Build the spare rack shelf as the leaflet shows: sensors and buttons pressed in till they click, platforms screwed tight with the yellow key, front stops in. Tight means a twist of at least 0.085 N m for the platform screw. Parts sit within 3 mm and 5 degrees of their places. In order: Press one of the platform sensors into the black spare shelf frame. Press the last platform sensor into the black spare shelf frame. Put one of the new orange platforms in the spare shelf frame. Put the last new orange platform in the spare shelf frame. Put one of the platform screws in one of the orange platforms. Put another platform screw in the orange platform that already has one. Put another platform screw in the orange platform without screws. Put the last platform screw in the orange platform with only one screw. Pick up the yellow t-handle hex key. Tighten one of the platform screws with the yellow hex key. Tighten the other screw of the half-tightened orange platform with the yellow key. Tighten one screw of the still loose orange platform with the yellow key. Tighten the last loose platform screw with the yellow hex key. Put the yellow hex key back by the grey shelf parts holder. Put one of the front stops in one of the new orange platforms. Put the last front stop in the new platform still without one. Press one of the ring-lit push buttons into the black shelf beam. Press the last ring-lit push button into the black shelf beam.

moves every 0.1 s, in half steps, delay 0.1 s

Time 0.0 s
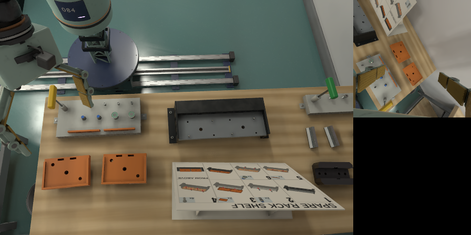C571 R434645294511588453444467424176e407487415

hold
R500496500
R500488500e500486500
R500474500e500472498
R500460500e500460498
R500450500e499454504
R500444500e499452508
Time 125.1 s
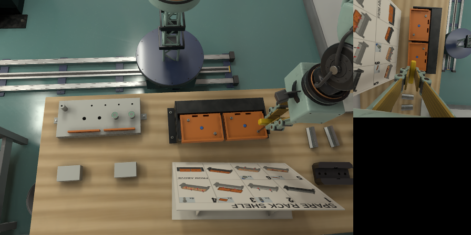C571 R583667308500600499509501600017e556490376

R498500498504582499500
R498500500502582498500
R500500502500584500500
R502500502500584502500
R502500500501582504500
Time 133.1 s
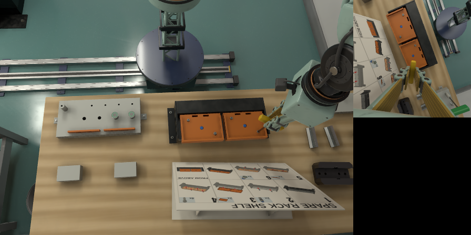C571 R583667308501600500551500586017e555490375

R500500498504582503500
R500500502500582500500
R500500502500584500500
R500500502500584500500
R500500500502584500500
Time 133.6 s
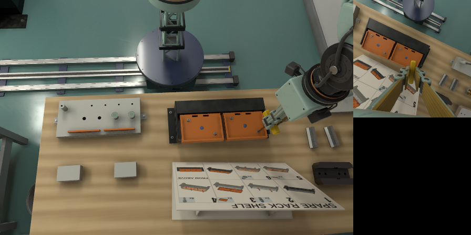C571 R583667308500600499596500527017e555490375

R500500500502584500500
R500500500502584500500
R500500500502582500500
R500500500502582500500
R500500502500584500500
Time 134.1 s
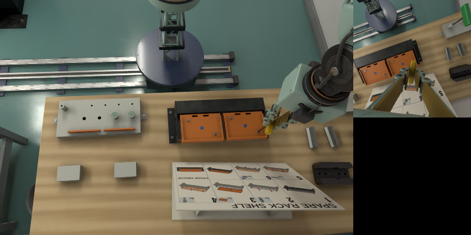C571 R583667307500600500589500454017e555490375

R500500502500584500500
R500500500502584500500
R500500500502584500500
R500500500502584500500
R500500502500582500500
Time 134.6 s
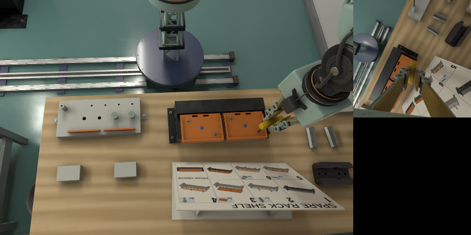C571 R583667307500600501533501406017e555490375

R500500500502582500500
R500500500502584500500
R500500500502584500500
R502500502500584502500
R502500500502584502500
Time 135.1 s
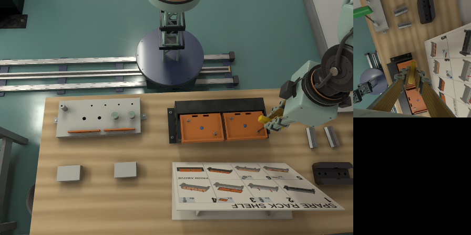C571 R583667307500600500459500409017e555490375

R500500500502578500500
R498494502500546498500
R498488502500504498500
R500488500502462500500
R502494500502432502500
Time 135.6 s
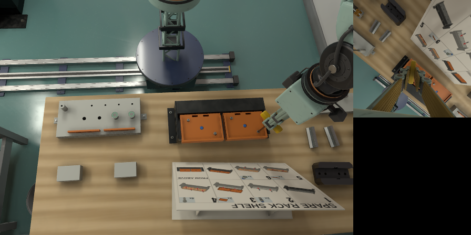C571 R583666308501600499421500438017e555489376

R500502500500416500500
R500500500500414500500
R500500498500416500500
R500500498500416500500
R500498500500416500500
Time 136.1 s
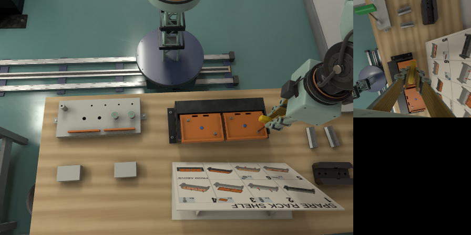C571 R583666307500600501479501402017e555489376

R500498502498416500500
R500500500500416500500
R500500500500414500500
R500500500500414500500
R500500500500416500500
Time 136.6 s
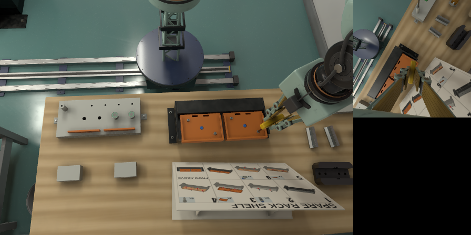C571 R583666308500600500553500415017e555489376

R500498500500416500500
R500500500500414500500
R500500500500414500500
R498500500500414500500
R498500500500414500500
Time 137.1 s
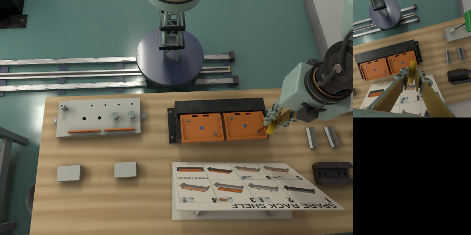C571 R583666308500600500597500476017e555489376

R500500500500416500500
R500500500500416500500
R500500500500414500500
R500500500500414500500
R500498500500414500500
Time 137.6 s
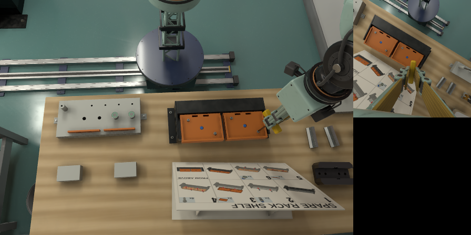C571 R583666308500600500586500551017e555489376

R500498498500414500500
R500500498500414500500
R500502500500416500500
R500500500500416500500
R500498500500414500500
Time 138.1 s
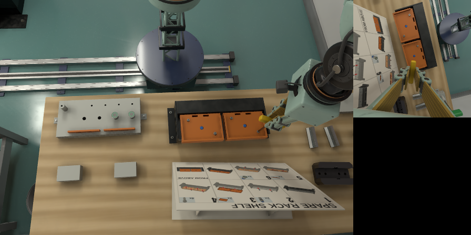C571 R583666307500600500526500597017e555489376

R500498500500414500500
R502500500500414500500
R502500500500416500500
R500500500500416500500
R500500500500414500500
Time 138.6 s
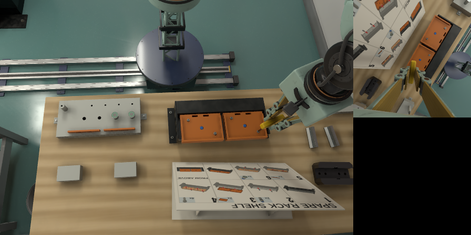C571 R583666307500600500451500587017e555489376

R500500500500414500500
R500502500500422500500
R500506500500452500500
R500510500
R500508500
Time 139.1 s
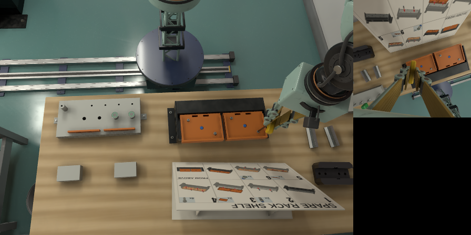C571 R583666307500600500407500538017e556490376

R500504500500500500500
hold
hold
R500500502500532500500
R500500502500566500500
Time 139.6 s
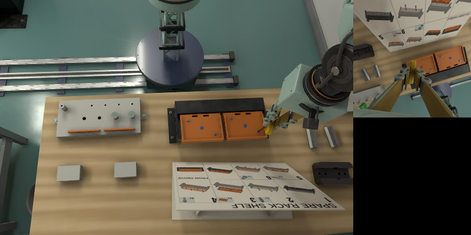C571 R583667307500600500407500537017e556490375

R500500502500584500500
R500500500502584500500
R498500500502582498500
R498500500502582498500
R500500500502584500500
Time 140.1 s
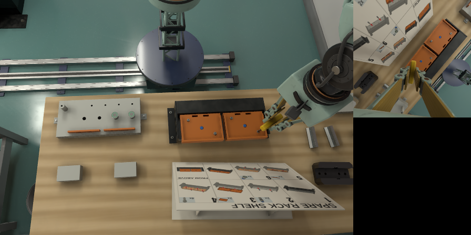C571 R583667307500600500451500587017e556490375

R500500500502584502500
R500500502500582502500
R498500500500582500500
R500500498502584500500
R500500500502584500500
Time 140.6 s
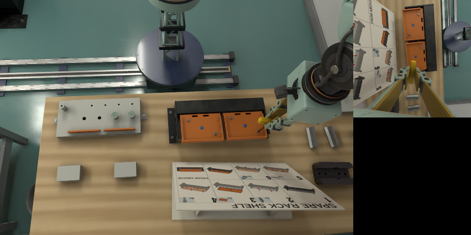C571 R583667308500600499524501597017e556490375

R500500502500582502500
R500500502498582502500
R500500502500584500500
R500500498504584501500
R500500502500584500500
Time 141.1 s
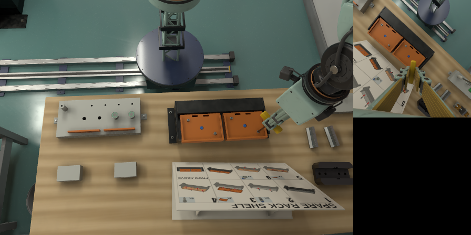C571 R583667307500600500584500554017e556490375

R500500502500582500500
R498500500502582500500
R500500500502582500500
R500500500502584500500
R502500502500584502500
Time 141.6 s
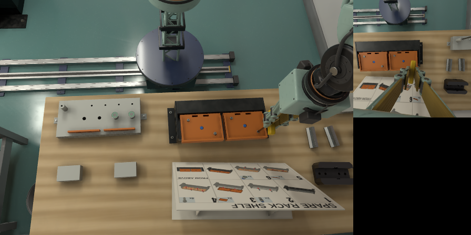C571 R583667307500600500598500483017e555490375

R502500500502584502500
R500500500502582500500
R498500500502584498500
R498500502500584498500
R500500502500584500500
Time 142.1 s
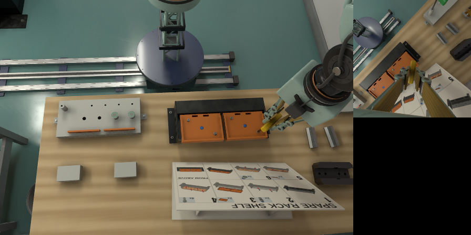C571 R583667308500600500560500420017e556490375

R500500500502582502500
R502500500502584502500
R500500500502582500500
R500500500500564500500
R500500500500544500500
